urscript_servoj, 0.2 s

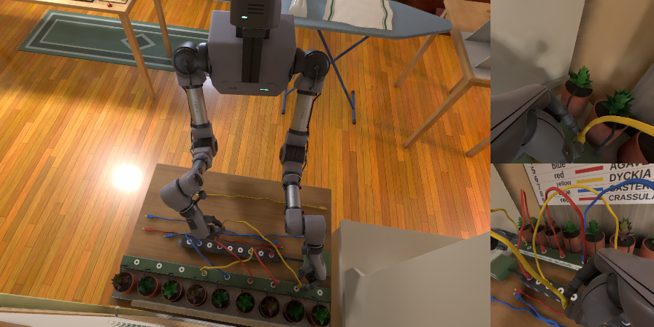R joints 27 -9 103 26 -99 28, 560 -81 146, -21 66 -72, 97 8 -21, 0, tips 9 38 124, 21 55 126, 5 45 63, -12 43 56, -28 40 50. L joints 36 -6 70 -11 -59 76, 733 206 91, 47 -53 -71, -58 -79 19, 0, tips 15 -35 124, 21 -55 125, 5 -44 63, -12 -43 56, -28 -41 51. Torso joints 458. Base. Camera 852 -20 1158, -48 2 -87, -3 100 3
servoj([0.4728, -0.1541, 1.8056, 0.4623, -1.7316, 0.4849]) # right
rq_move(255) # right
set_thumb([0.009, 0.038, 0.124]) # right
set_index([0.021, 0.055, 0.126]) # right
set_middle([0.005, 0.045, 0.063]) # right
set_ring([-0.012, 0.043, 0.056]) # right
set_little([-0.028, 0.040, 0.050]) # right
servoj([0.6211, -0.1126, 1.2170, -0.1935, -1.0232, 1.3218]) # left
rq_move(255) # left
set_thumb([0.015, -0.035, 0.124]) # left
set_index([0.021, -0.055, 0.125]) # left
set_middle([0.005, -0.044, 0.063]) # left
set_ring([-0.012, -0.043, 0.056]) # left
set_little([-0.028, -0.041, 0.051]) # left
set_torso([0.458])
set_base([0.000, 0.000, 0.0000])

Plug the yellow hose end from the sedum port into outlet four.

servoj([0.4726, -0.1537, 1.8059, 0.4632, -1.7318, 0.4852]) # right
rq_move(254) # right
set_thumb([0.020, 0.062, 0.114]) # right
set_index([0.019, 0.032, 0.114]) # right
set_little([-0.027, 0.040, 0.051]) # right
servoj([0.6216, -0.1134, 1.2008, -0.1979, -1.0066, 1.3276]) # left
set_thumb([0.020, -0.057, 0.116]) # left
set_index([0.019, -0.033, 0.115]) # left
set_base([0.000, 0.000, 0.0001])
